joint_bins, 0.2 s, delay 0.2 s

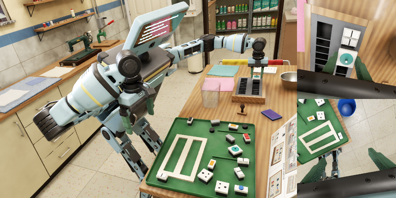R joints 161 68 -94 112 -61 115 -130, 380 -359 337, 0 0 -100, 0 -100 0, 110. L joints 129 67 -104 63 95 -87 -83, 527 606 94, -1 1 -100, 98 21 0, 44. Torso joints 371. Base. Camera 828 -805 757, -58 66 -48, 79 59 -16

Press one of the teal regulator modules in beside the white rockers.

128 128 128 128 128 128 128 255 125 128 128 129 128 131 128 78 128 128 128 128
